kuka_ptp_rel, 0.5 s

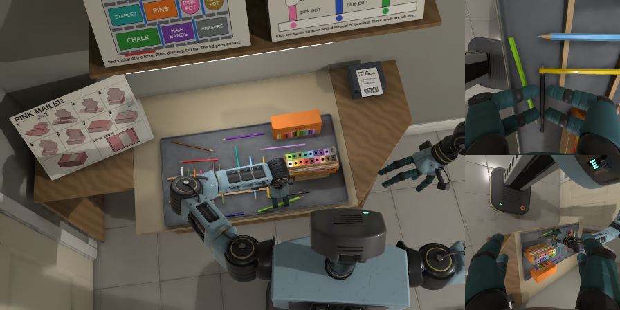R joints 80 77 -55 123 -46 93 134, 320 -188 373, -23 55 -80, -12 80 59, 112, tips 19 -66 131, 19 66 131, -19 66 131, -19 -66 131. L joints 70 48 -101 113 -113 73 81, 379 160 32, -1 1 -100, 98 18 -1, 8, tips 18 12 109, 19 -12 109, -19 -12 109, -19 11 109. Torso joints 704. Base. Camera -169 115 1729, 38 12 -92, 6 -99 -10

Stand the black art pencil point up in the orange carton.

L: PTP_REL {A1 -0.02, A2 -0.20, A3 -0.22, A4 -0.29, A5 -0.08, A6 -0.25, A7 0.02}
L: GRIP(7.5)
